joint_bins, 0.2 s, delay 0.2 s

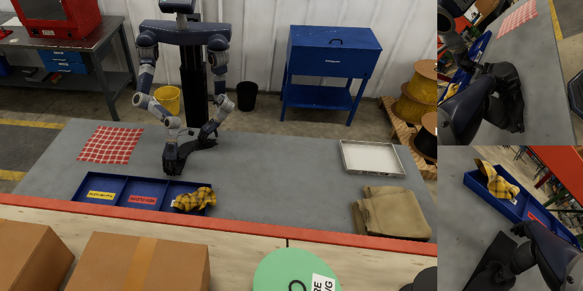R joints -7 56 -57 53 16 -66 51, 626 57 29, 0 0 -100, 100 5 0, 96, tips 15 -11 123, 21 104 125, 3 104 125, -12 105 122, -28 103 103. L joints 41 4 -23 111 38 -100 -63, 382 192 30, 1 0 -100, -55 83 0, 88, tips 15 5 124, 21 -98 125, 4 -98 125, -12 -98 122, -28 -99 105. Torso joints 593. Base. Camera 1600 467 1183, -70 -12 -70, -16 99 -2

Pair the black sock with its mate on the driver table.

134 129 130 140 130 118 124 247 128 132 128 128 125 128 128 126 128 128 127 128 128 127 129 127 137 129 133 133 119 137 217 128 125 128 128 131 128 128 130 128 128 131 128 128 130 129 128 128 128 128
